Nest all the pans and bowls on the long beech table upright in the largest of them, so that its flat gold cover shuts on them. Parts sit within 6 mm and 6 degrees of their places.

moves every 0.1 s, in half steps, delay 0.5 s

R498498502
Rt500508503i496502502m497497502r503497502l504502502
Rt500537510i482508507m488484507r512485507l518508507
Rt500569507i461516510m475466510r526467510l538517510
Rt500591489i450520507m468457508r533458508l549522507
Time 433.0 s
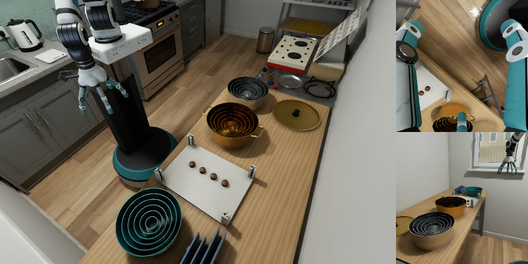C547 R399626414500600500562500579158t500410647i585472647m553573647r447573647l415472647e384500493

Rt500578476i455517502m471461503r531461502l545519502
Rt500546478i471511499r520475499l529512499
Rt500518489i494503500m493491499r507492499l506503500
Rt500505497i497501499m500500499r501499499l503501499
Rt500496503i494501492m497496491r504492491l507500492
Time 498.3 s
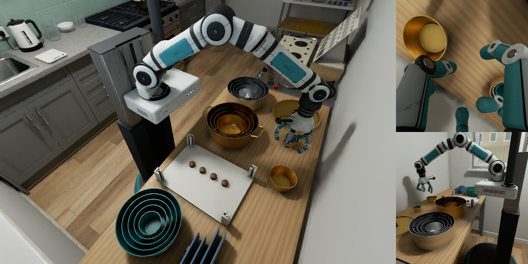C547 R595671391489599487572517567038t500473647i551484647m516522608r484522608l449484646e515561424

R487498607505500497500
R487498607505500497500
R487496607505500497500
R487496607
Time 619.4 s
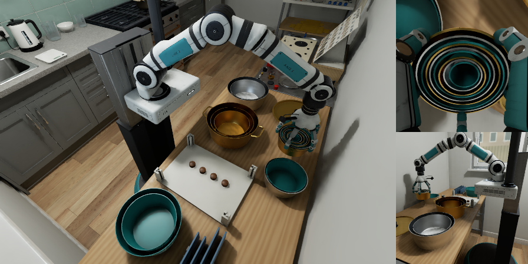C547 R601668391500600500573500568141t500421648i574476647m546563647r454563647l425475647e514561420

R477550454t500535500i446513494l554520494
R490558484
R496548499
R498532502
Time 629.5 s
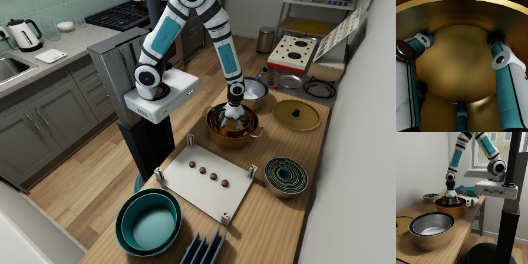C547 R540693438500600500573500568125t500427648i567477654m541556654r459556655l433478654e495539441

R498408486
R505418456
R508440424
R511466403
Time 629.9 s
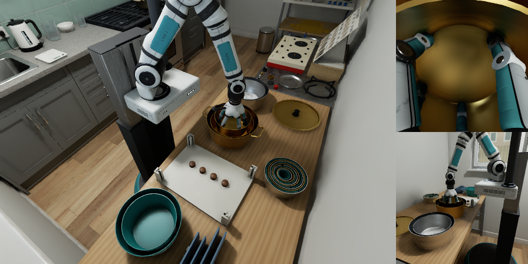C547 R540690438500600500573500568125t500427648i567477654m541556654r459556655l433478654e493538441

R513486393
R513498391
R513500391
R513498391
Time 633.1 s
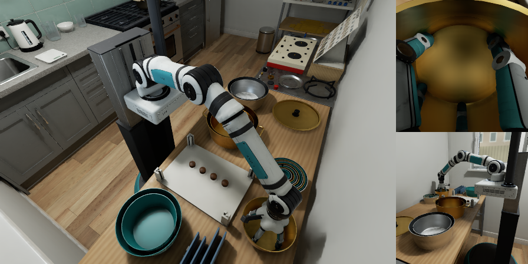C547 R557703312500600500573500568125t500427648i566477654m541556654r459556655l432478654e500587379

hold
Rt500501498i516496492m510514493r490514492l485496492
Rt500504498i513497492m508511493r492511492l489497492
Rt500507499i509498493m506508494r495508493l492498493
Rt500509500i506497495m503504496r496504495l495497495
R498498500t500503500i503498496m501501496r499501496l497497496
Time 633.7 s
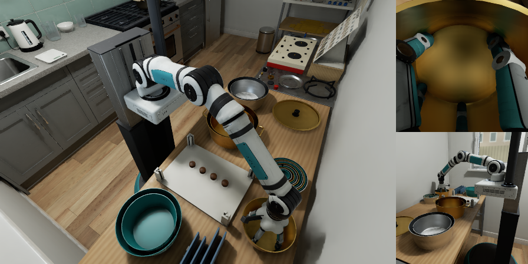C547 R557704312499600500573501568125t500427648i566477654m541556654r459556655l432478654e501588379

Rt500501500i501498497m499498497r500499497l499498497
Ri499499498m498497498r502497498l502499498
Ri499499499r501498499l502499499
Rt500502500i497500499m498496500r502497500l503500500
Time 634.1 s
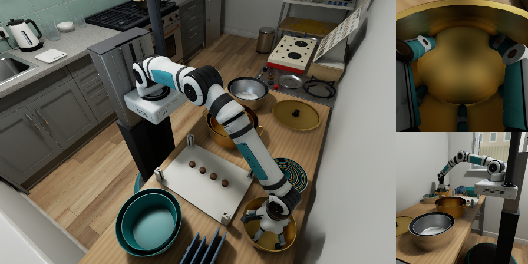C547 R557704312499600500573501568124t500432647i566480650m542558650r459558650l434481650e501588379

R498498502t500503500m498497500r502496500l502500500
Rt500505500i492502500m494492500r506492500l509503500
R497498504t500519498i474508496m483477496r517476496l528509495
Rt500499500i501500500m499500500r500500499l500500499
Rt500496500i507498500m504506500r496506500l492497500
hold
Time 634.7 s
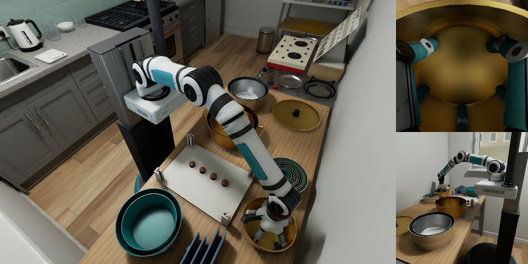C547 R557704312500600500573500568115t500435647i561480647m539553647r462553647l439480647e500589378

Ri506498500
R500494502i501499500m501501500r499501500l499500500
R500468502t500497500i503499500m502503500r498503500l497499500
R498438502t500493500i506498500m504505500r496505500l494498500
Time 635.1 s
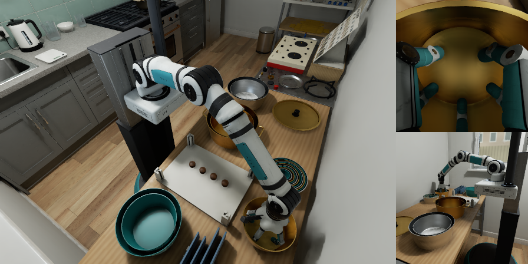C547 R557704312500600500573500568082t500448646i545485646m528538645r472538645l456486645e500588379

R498414500t500490500i510497500m506508500r494508500l491497500
R498402502t500489500i511497500m507509500r493509500l489496500
R496396514t500489500i511496500m507510500r493510500l489496500
R493402531t500489500i511496500m507510500r493510500l489496500
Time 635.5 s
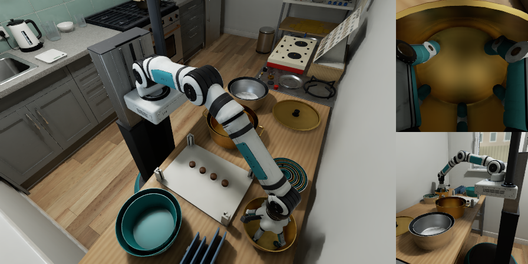C547 R557704312500600500573500568106t500439647i558481647m536550646r464550646l442481647e500588379

R490428561t500490500i510496500m507509500r493509500l489497500
R488458587t500493500
R486482601
R486494605i501500500
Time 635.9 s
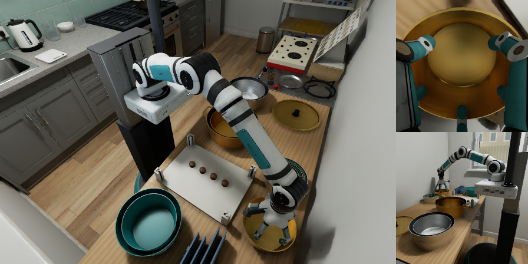C547 R557687312500600500573500568125t500429647i567478647m541557647r459557647l433478647e498578381

R484498605
R484498605
R483498607
R483498607
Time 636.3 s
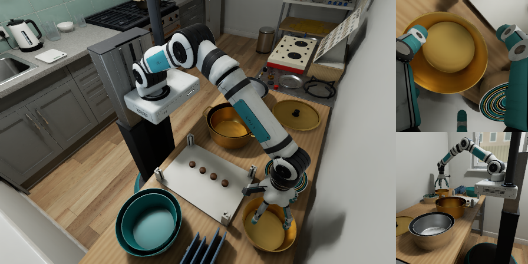C547 R555672324500600500573500568152t500416647i580474647m550568647r450568647l420474647e494561391

R484498605
R484498605
R484498605
R484498605
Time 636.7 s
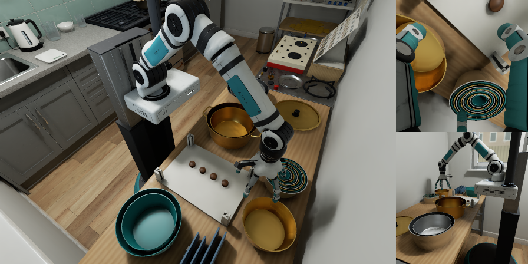C547 R552671347500600499573500568155t500415647i581474647m550569647r450569647l419474647e491549402

R484498605
R484498605
R484498605
R484498603
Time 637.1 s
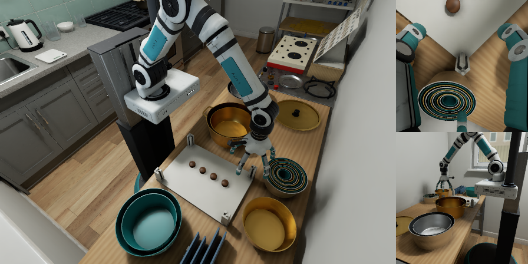C547 R549671370500600499573501568155t500415647i581474647m550569647r450569647l419474647e487540414

R484498603
R484498605
R484498605
R484500601
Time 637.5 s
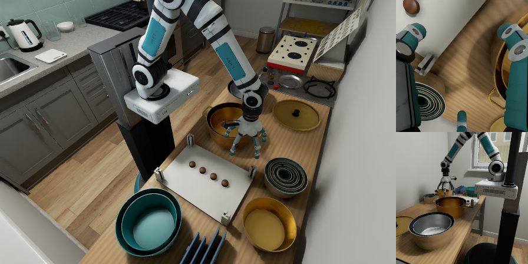C547 R546671393500600499573501568155t500415647i581474647m550569647r450569647l419474647e483535425

R486500591
R488504577
R492514549
R496522524
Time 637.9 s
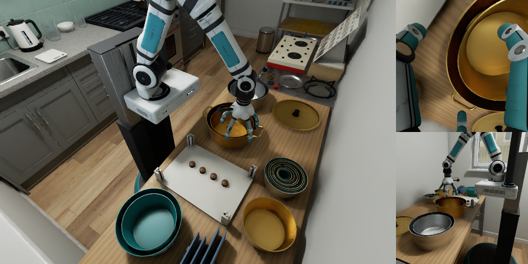C547 R543671415500600499573501568154t500415647i581474647m550569647r450569647l419474647e479531434

R497516506
R498504500
hold
hold
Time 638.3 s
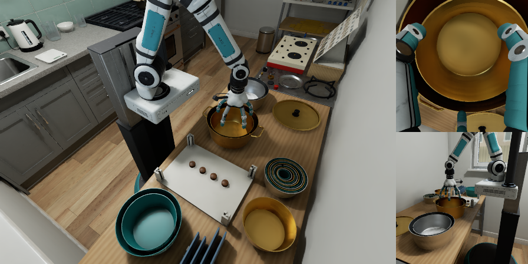C547 R540672435500600499573501568154t500415647i581474647m550569647r450569647l419474647e476529441

hold
hold
hold
R498498498
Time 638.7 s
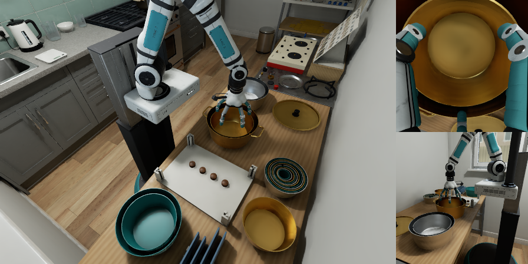C547 R539675438500600500573500568154t500415647i581474647m550569647r450569647l419474647e479530442

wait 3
R496518499
R496540499
R496560499
R498570498
R498572498
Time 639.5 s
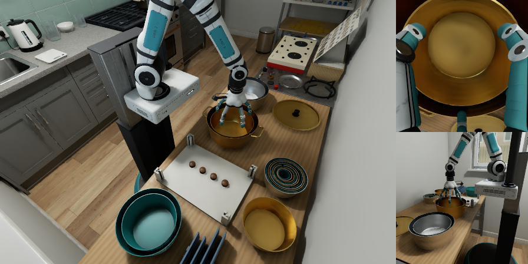C547 R540675438500600500573500568154t500415647i581474647m550569647r450569647l419474647e479530442

R498566500
R496548499
R496528499
R496512499
